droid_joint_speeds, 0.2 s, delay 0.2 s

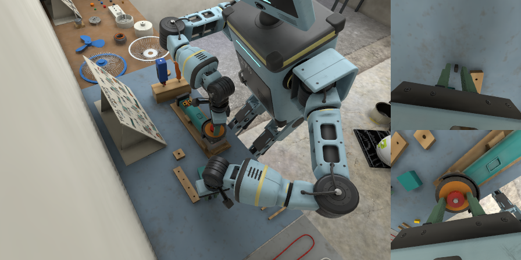R joints 118 -6 -97 102 91 -82 124, 322 112 120, 0 0 -100, -29 -96 0, 50. L joints 94 65 -87 112 -105 79 -48, 439 336 24, 0 1 -100, 99 -11 0, 25. Torso joints 425. Base. Camera 633 588 861, -25 -54 -81, -92 39 3

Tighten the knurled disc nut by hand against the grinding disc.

[-0.01, 0.00, -0.01, 0.00, -0.01, 0.01, 0.00, 0.54, 0.00, 0.00, 0.00, 0.00, 0.00, 0.00, 0.00, 0.77, 0.000, 0.000, 0.000, 0.00]
